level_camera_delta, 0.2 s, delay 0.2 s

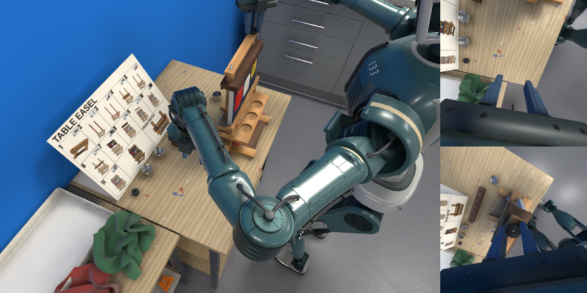R 109 524 810, 0 100 -1, 96 0 28, 25. L -61 662 428, 0 100 0, 92 0 -38, 40. Base. Camera 921, 1 82 57, 100 -1 0

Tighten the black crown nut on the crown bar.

R500500500500526500494 L500500500 B500500500
